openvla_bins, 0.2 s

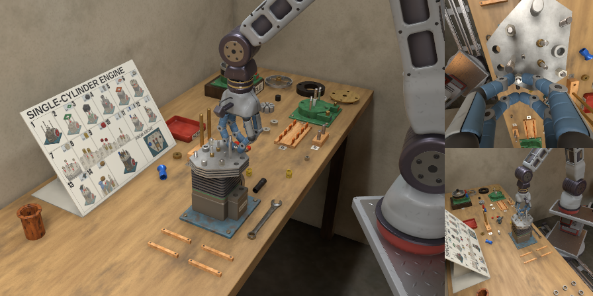R 44 -12 1129, 2 84 55, -80 -31 51, 8, tips 18 -13 146, 18 12 146, -18 6 143, -18 -5 144. Base. Camera 761, 0 -86 -52

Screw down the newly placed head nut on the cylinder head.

131 131 125 125 190 170 0 128 130 127 128 126 127 128 126 127 128 130 127 128 128 128
